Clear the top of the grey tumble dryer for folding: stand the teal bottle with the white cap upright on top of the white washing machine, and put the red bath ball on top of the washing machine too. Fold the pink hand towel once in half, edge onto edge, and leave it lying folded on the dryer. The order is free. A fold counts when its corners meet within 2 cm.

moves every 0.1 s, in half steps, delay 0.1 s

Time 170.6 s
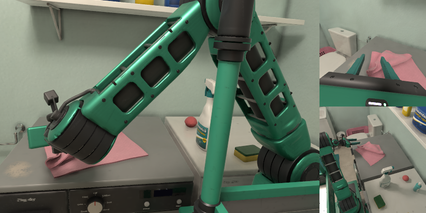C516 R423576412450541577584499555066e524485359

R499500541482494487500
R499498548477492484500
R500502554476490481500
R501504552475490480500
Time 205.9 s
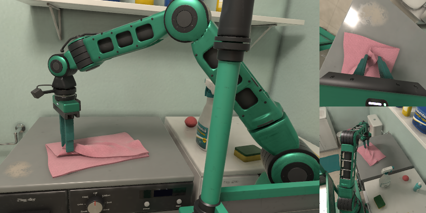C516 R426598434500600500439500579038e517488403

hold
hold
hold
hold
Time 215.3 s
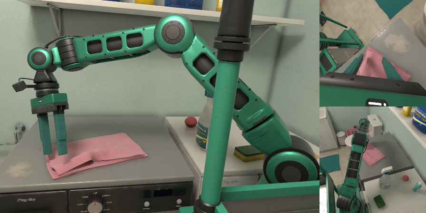C516 R426590410519594471422532554072e511498418

R497462505
R496462507
R494466506
R493472508500500500503
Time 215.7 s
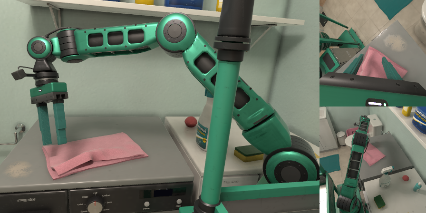C516 R425582412519594471422532554072e512498419

R496478507
R497484505
R496488502
R499494502
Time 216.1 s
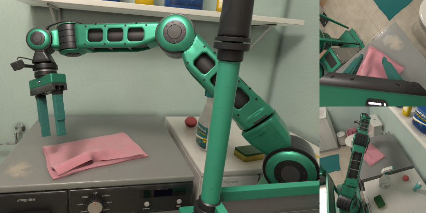C516 R424576414519594471422532554075e512499420

hold
hold
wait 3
R503504495502496501500
R505506491503494502500
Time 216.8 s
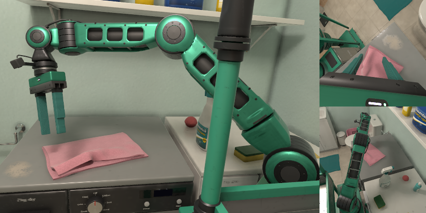C516 R424576414519594471422532554075e511499420

R508510486504492505500
R512514484504488505503
R514516480505484508500
R516522477507482511497
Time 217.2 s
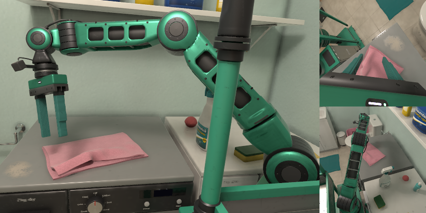C516 R426577412518595475418529549075e513496417

R520524475509478512500
R519528472511476513492
R517532475511474513500
R513532478510474515500
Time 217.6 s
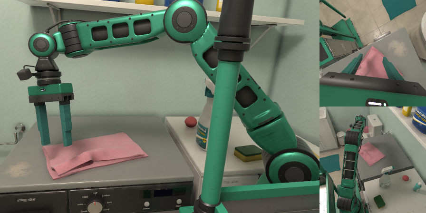C516 R429583408513598482409519537071e517489405

R509534482511474513500
R508532484512474512500
R506534485512472512500
R504534489513472510503
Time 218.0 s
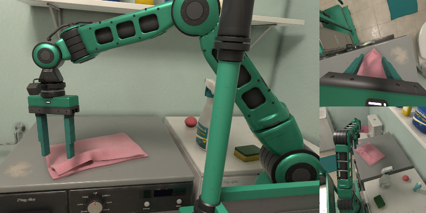C516 R431589404506599491402508520070e521484391

R502534492511476509500
R500536496509482508500
R501534498507490504495
R500530496502496501500
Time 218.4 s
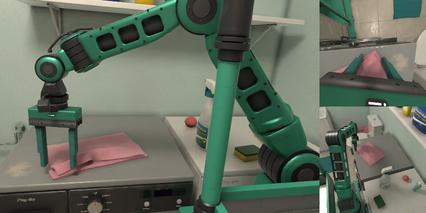C516 R432596402500600499400501503073e522482382

R502526497
R502518497500500500505
R500510496
hold
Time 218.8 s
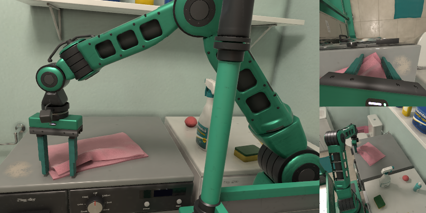C516 R432602402500600499400500501068e521484380

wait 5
R501502498
hold
R501504498
hold
R501504498
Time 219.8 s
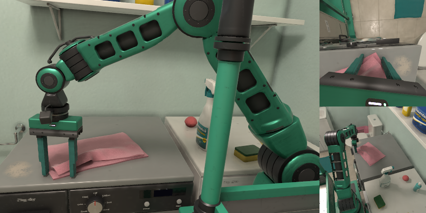C516 R432602402500600499400500501068e520484380

R501504498
R501506498
hold
R501500498
hold
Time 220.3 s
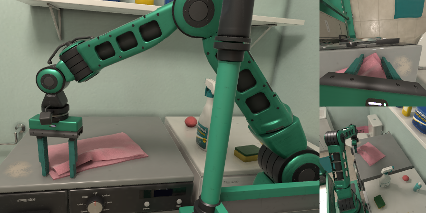C516 R432602402500600500400500501068e520484380

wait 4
R499500497
R499500497502500501500
hold
hold
